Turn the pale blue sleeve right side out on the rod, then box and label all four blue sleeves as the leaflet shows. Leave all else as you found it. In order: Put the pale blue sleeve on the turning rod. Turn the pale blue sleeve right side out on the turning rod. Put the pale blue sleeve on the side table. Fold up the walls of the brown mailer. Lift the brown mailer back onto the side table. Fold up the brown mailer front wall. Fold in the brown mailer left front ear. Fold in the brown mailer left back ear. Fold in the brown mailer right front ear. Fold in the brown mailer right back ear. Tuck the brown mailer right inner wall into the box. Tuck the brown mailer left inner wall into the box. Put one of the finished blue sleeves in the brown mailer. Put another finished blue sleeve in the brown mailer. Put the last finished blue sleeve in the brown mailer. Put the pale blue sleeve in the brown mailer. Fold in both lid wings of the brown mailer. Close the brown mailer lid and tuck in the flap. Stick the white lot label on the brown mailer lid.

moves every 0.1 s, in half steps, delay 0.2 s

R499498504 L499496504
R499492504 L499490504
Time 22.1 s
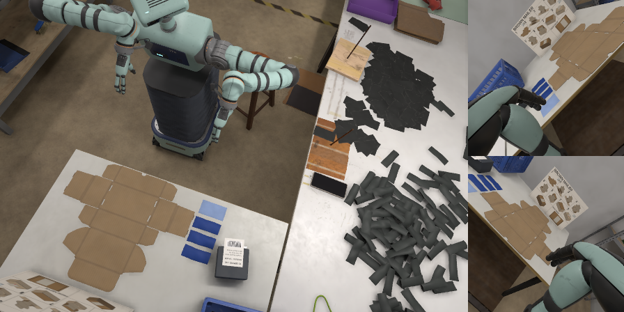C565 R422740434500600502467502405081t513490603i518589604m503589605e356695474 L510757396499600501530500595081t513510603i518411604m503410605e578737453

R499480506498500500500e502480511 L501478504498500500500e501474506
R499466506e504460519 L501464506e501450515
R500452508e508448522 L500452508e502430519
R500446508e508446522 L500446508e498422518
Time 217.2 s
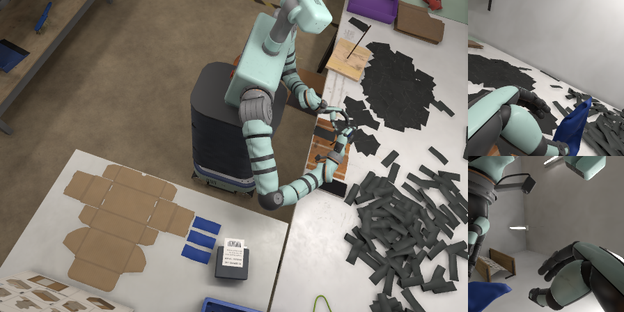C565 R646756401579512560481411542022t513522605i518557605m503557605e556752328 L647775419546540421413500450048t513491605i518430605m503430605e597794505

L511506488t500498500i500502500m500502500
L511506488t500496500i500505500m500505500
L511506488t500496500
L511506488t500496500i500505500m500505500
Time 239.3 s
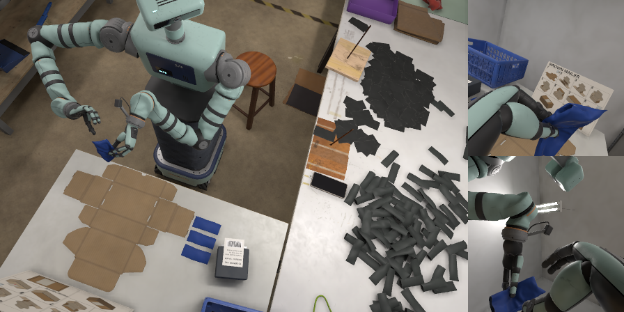C565 R400741385559513420542411517052t512507605i518572606m503572605e334734477 L420740360421541455452502587000t511467606i518458606m504457606e492776396

R464534498530498502500t500505500i500495500m500494500 L623532469485506466500e635504471
R459534500530496502500t500510500i500489500m500489500 L619536470485506466500e648492478
R457534499530496502500t500504500i500498500m500499500 L617540470485506466500e660474487
R459536500530498502500i500498500m500499500 L618538472485504466500e668456497
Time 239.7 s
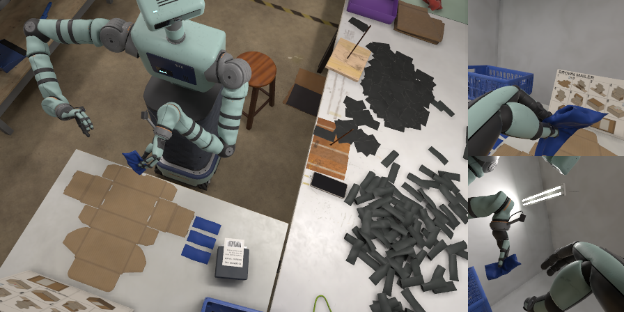C565 R390751385561534428544410495038t513514605i518564606m503564605e334726479 L449750352431555452460526588000t511467606i518458606m504457606e526779389

R462536498530498504500t500503500i500495500m500495500 L618536472485504466500e667436511
R460534498530498504500t500510500i500488500m500488500 L616536472485506466500e659418521
R455534499530498502500t500505500i500493500m500495500 L613538471485506466500e644404533
R453536500530498502500t500505500i500493500m500494500 L613540471485504466500e626394543
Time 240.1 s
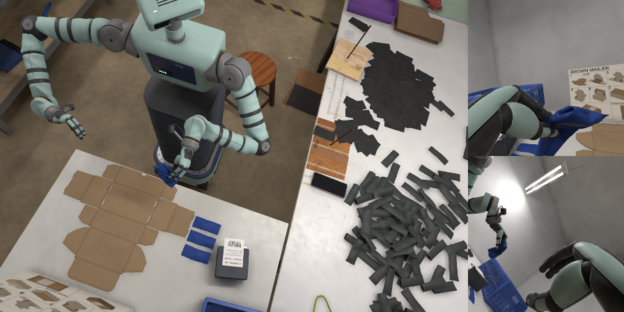C565 R380760384561550439546414476026t513519605i518558606m503558605e333723478 L475759345445565448473545585000t511467606i518458606m504457606e562766391

R457534501528498504500t500504500i500493500m500495500 L614536471485504466500e606386549
R475520503518498504500t500505500i500493500 L614536475485506466500e583388550
R491504502t500505500i500492500m500494500 L614538475485506466500e559398547
Rt500506500i500493499m500494500 L612542473485504466500e539416539
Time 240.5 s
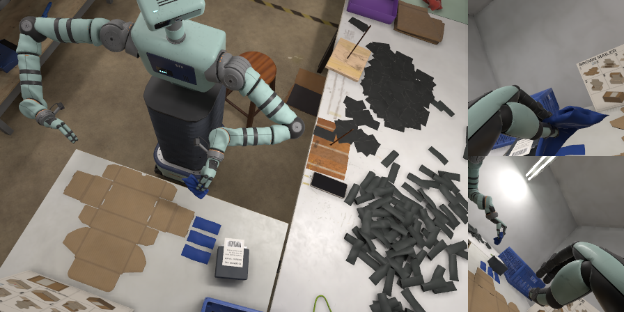C565 R372768385561562451548421461013t513525605i518549606m503551606e333722475 L500768338460570442490560579000t511467606i518458606m504457606e586742402

Rt500506500m500494500 L607544469484504468500e523436527
Rt500506499i500497499m500494499 L600542472486504470500e514456521
Rt500506500 L589540476487504475500e507476514
Rt500505500 L572544477490502479500
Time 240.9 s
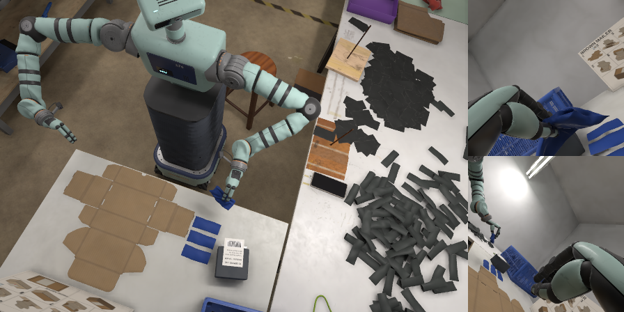C565 R372768385561562451548422461001t513531605i518542605m503545606e333722475 L521776332473571435507568573000t511467606i518458606m504457606e592728408

Rt500502499 L556548479495500487500
Rt500506498i499495499m501498500 L539552482497500493500
Rt501507497i499494498m501497499 L528556483
L523556487498500500500
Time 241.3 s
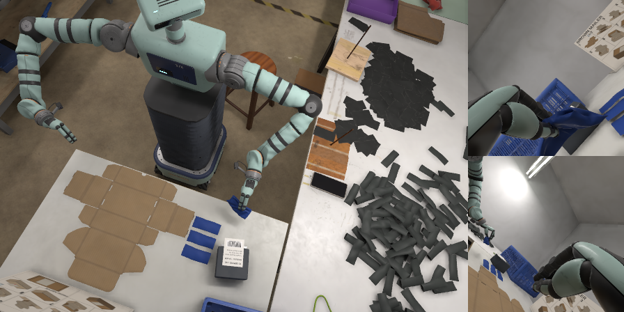C565 R372768385561562451548422461000t513534604i518543606m503542605e333722475 L537789326481570432518571568000t511467606i518458606m504457606e593730411

Rm500498499 L523558488
L521556490e486548497
L518550492e487538495
L511530496
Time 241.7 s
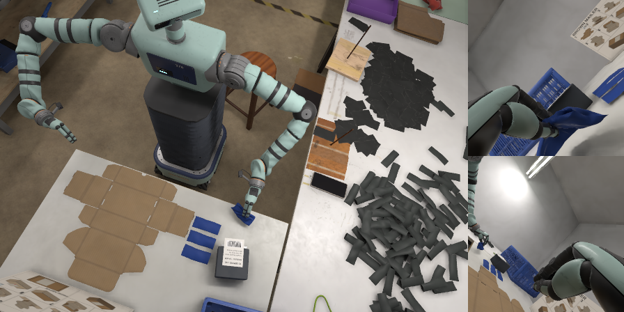C565 R372768385561562451548422461000t513535604i518542605m504541605e333722475 L541801323481570431518572568000t511467606i518458606m504457606e592739412

hold
L502498502
hold
hold
hold
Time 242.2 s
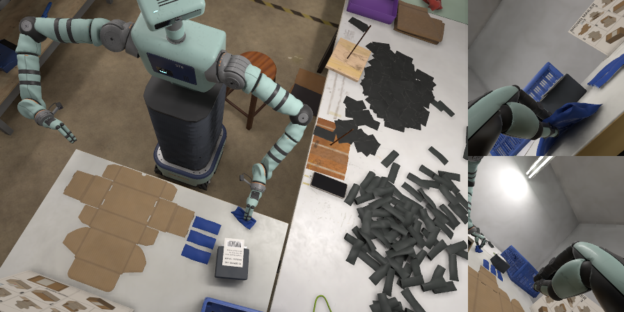C565 R372768385561562451548422461000t512535604i518542605m504541605e333722475 L543807322481570431518572568000t511467606i518458606m504457606e590744411

R500498502 L500496500
L498496500
hold
L500496502
hold
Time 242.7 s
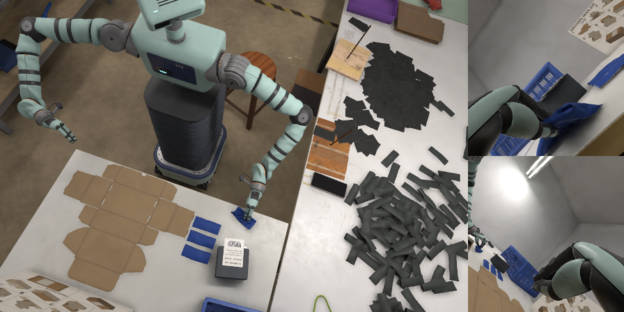C565 R372768385561562451548422461000t512535604i518542605m504541605e333722475 L543806322481570431518571568000t511467606i518458606m504457606e590744411

hold
L502492502t502490497i499503498m500502498
L502488502t502502499i500492501m499493499
L502488502t502514500i500482501m500486500
L502490502t502519499i500480501m500483500
L503492505i500483499m500486500
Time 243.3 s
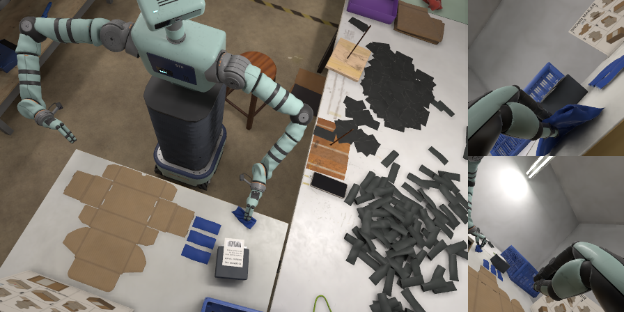C565 R372768385561562451548422461000t512535604i518542605m504541605e333722475 L543805322481570431518571568000t512467605i518455606m503454605e590743411

L503494507i500492498m500491499
hold
L502496502t500501500m500498500
hold
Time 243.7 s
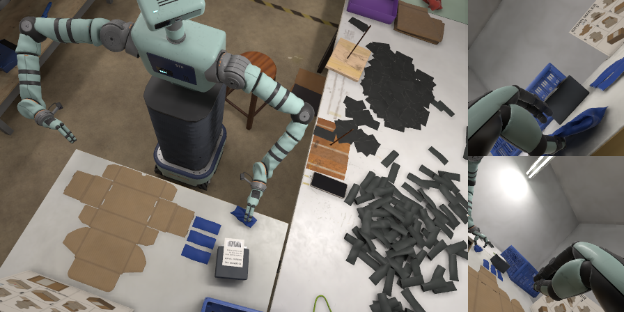C565 R372768385561562451548422461000t512535604i518542605m504541605e333722475 L544804323481570431518571568035t513485605i518437606m503437605e591742412

hold
L506494518
L511486533
L498466536
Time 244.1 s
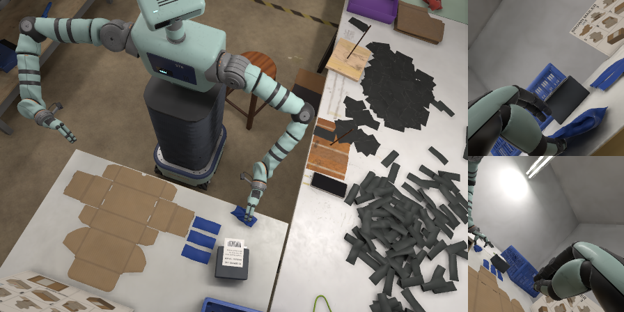C565 R372768385561562451548422461000t512535604i518542605m504541605e333722475 L544804324481570431518571568037t513486605i518436605m503436605e592741413

L479446532
L461436531500502500500e507450495
L447438528502504498500t500497500i500502500m500502500e502454488
L423458518504506499500t500494499i500503500e494494482
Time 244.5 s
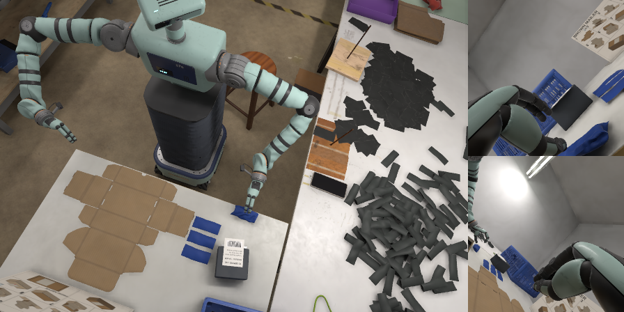C565 R372768385561562451548422461000t512535604i518542605m504541605e333722475 L540794332481570431518571568037t513486605i518436605m503436605e594731414

L399482513505508497500t500497500i500502500m500502500e485538476
L386498515507512497500t500496500i500502500e476562470
L382508516507514497500t501487498i499508499m500505499e467572464
L376508515507512497500t500497500i500504500m500505500e456578456
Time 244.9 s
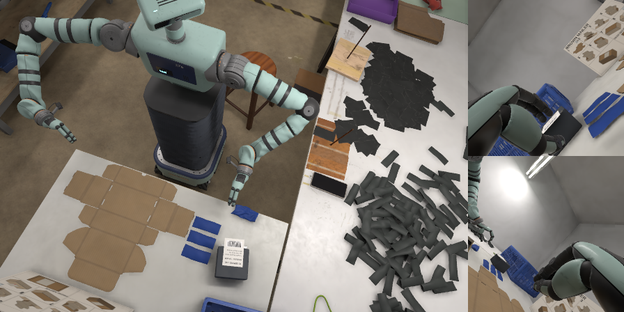C565 R372768385561562451548422461000t512535604i518542605m504541605e333722475 L520789335479573435523568570030t513481605i518439605m504438605e591736409

L372504514509512498500t500495499i500504500m500503500e443578451
L372502514509514498500t501486496i500509498m500506499e434572447
L375502512507514497500t499498500i500503500m500504500e423564447
L379504513507512497500i500502501m500504501e417560450
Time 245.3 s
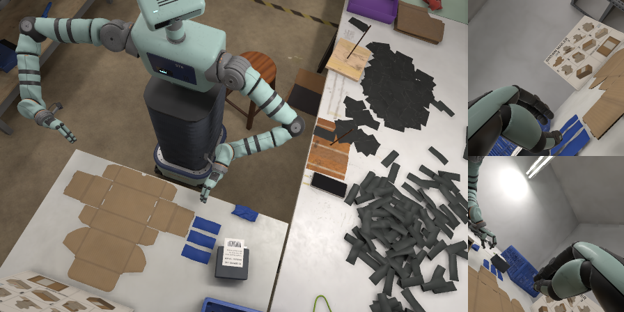C565 R371768385561562451548422461000t512535604i518542605m504541605e333722475 L492792338475577442531563571014t513471603i518446604m504444605e579753399

L378504515509512498500t500500501i500501500m500501500e410552452
L379506513509512496500t502486495i499510497m500505498e401546455
L377506511509512496500t500499501i500503500m500505500e397536458
L375506510509512498500t499502502m500503501e392528461
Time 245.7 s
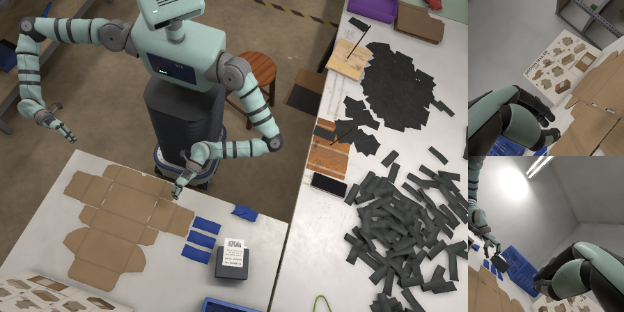C565 R371768385561562451548422461000t512535604i518542605m504541605e333722475 L464793341473581448539558571004t513467603i517451604m504448604e559766389

L376506508507512497500t499504503i501500502m500503501e391520467
L389514503507510497500t500498501i500503501m500505500e399512476
R502496502 L406522499506508499500t500496500i500505500m500505500e412504483
L430528493504506501500t500495500i500506500m500505500
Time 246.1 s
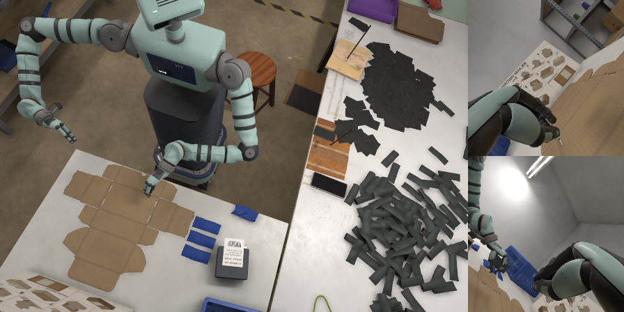C565 R371768385561562451548422461000t512535604i518542605m504541605e333722475 L437797342471585455547553571002t513468605i518453606m504453605e535771382

L450534487t501492497i500506498m500502499
L461540483t502479491i499514494m500506497
L469540483t504469482i497522488m501510494
L484524488t505468481i495522488m501511494
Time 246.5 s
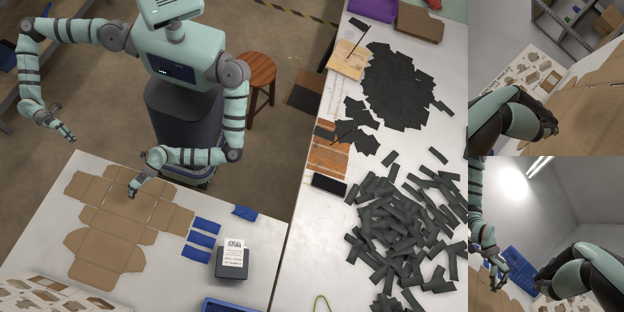C565 R371768385561562451548422461000t512535604i518542605m504541605e333722476 L423804340470586458549552570000t513462604i520458605m503458605e522772381

Lt505475483i495516490
L504500501t505476484i497517490
L504498501
hold
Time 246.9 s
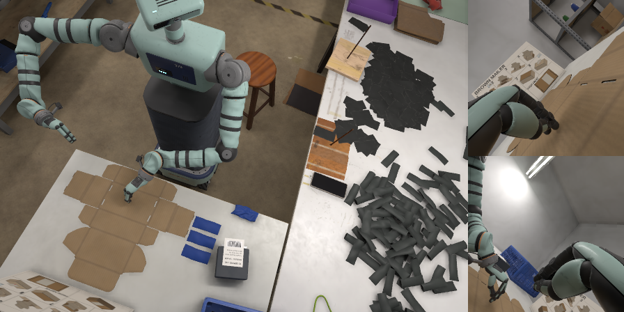C565 R371768385561562451548422461000t512535604i518542605m504541605e333722476 L421808339470586458549552570000t511453600i518464603m503459604e519773382

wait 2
L504498499
hold
Li498516490
hold
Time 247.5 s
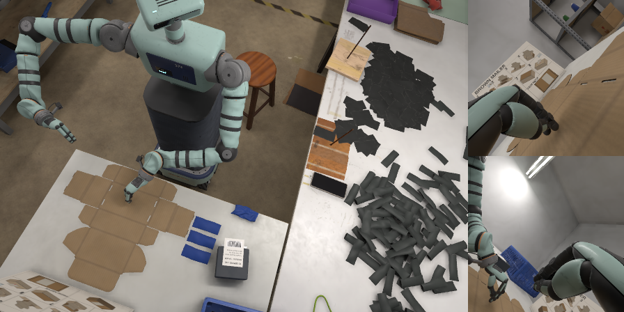C565 R371768385561562451548422461000t512535604i518542605m504541605e333722476 L421808338470585458549552570000t511453600i517464603m502459604e519773382

hold
Lt505483489i498512493m502507496
L502500502t504486492i499510495m502506497
L502502502t504488494i499508496m501506497
L502504500t503490495i499507496m499505497
L502504500t503491496i499506497
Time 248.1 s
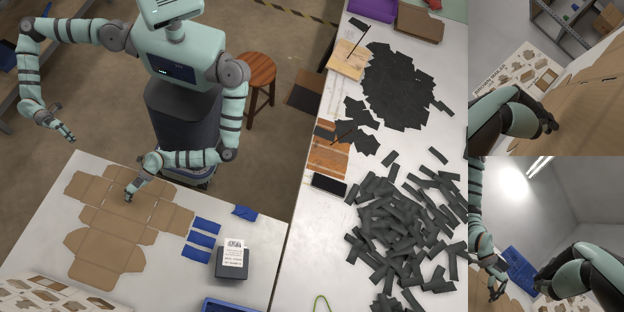C565 R371768385561562451548422461000t512535604i518542605m504541605e333722476 L421809339470585458549552570000t512453600i517464603m504459604e519773382

L504504501t503492496m501504497
L506504509t503493497i499505498m501504498
L509502526t502494497i498505497m501503498
L511504537t502499500i498503499m500502499
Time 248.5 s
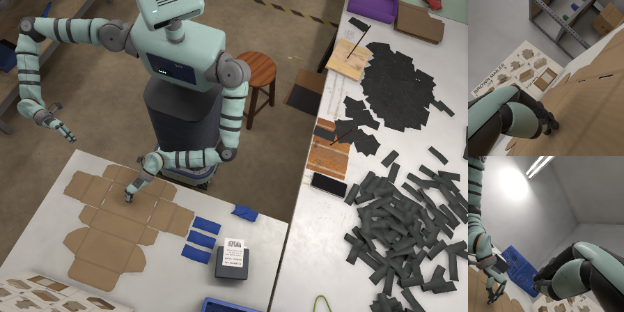C565 R371768385561562451548422461000t512535604i518542605m504541605e333722476 L421810339470585458549552570000t512453601i519463603m503459604e519774383

L512504539t502504502i500501500m501501500
L514502540
L514502542
L512504541
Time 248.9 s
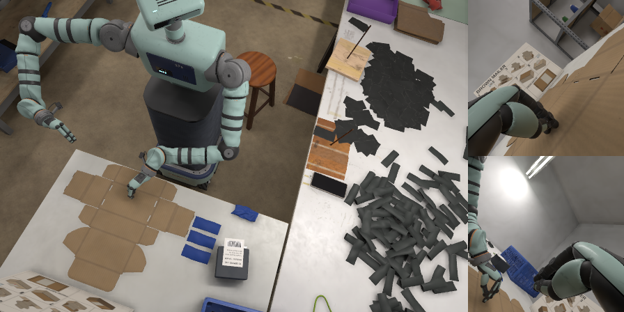C565 R371768385561562451548422461000t512535604i518542605m504541605e333722475 L423810346470585457549552570000t512454601i518460605m503457605e522777387

L512504539m500502499
L512504539
L512502541
L512502541
